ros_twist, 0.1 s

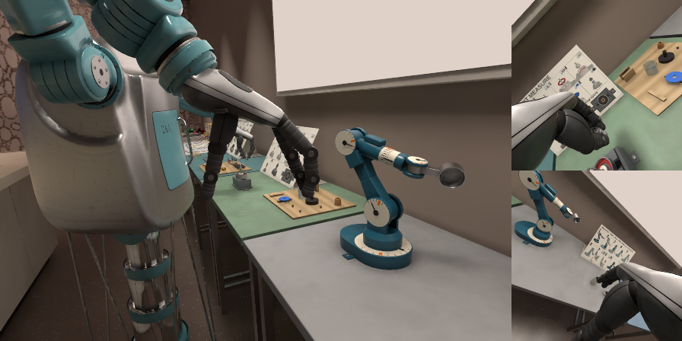R 346 -434 1163, 0 0 -100, 100 0 0, 96, tips 15 -12 123, 21 106 124, 4 106 125. L 276 575 1018, 0 0 -100, -94 -34 0, 6, tips 16 -35 125, 21 -57 126, 4 -55 125. Base. Camera 359 -775 1264, -3 97 -23, 100 2 -7

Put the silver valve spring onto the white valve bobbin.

right_twist: {linear: {x: 0.000, y: 0.000, z: 0.000}, angular: {x: 0.00, y: 0.00, z: 0.00}}
right_gripper: {position: 0.096}
right_thumb: {thumb_x: 0.000, thumb_y: 0.000, thumb_z: 0.000}
right_index: {index_x: 0.000, index_y: 0.000, index_z: 0.000}
right_middle: {middle_x: 0.000, middle_y: 0.000, middle_z: 0.000}
left_twist: {linear: {x: -0.090, y: 0.161, z: -0.022}, angular: {x: 0.00, y: 0.00, z: 0.00}}
left_gripper: {position: 0.000}
left_thumb: {thumb_x: 0.000, thumb_y: 0.000, thumb_z: 0.000}
left_index: {index_x: 0.000, index_y: 0.000, index_z: 0.000}
left_middle: {middle_x: 0.000, middle_y: 0.000, middle_z: 0.000}
cmd_vel: {linear: {x: 0.000, y: 0.000}, angular: {z: 0.00}}
